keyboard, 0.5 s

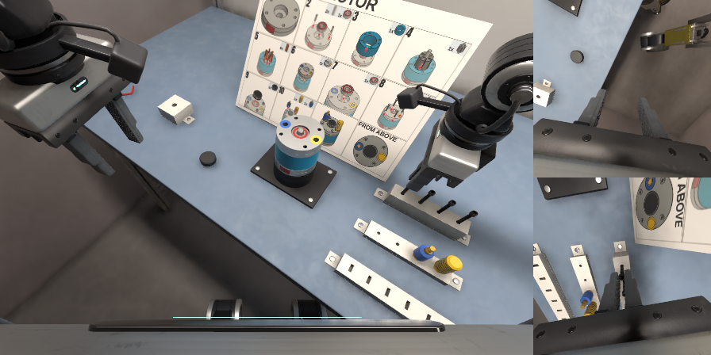R 266 357 223, 0 100 0, 51 0 86, 9. L -199 248 204, 0 100 0, -36 0 -93, 50. Base. Head 0 57. Camera 442, 0 84 54, 100 0 0

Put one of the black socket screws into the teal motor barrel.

R> r53 x8
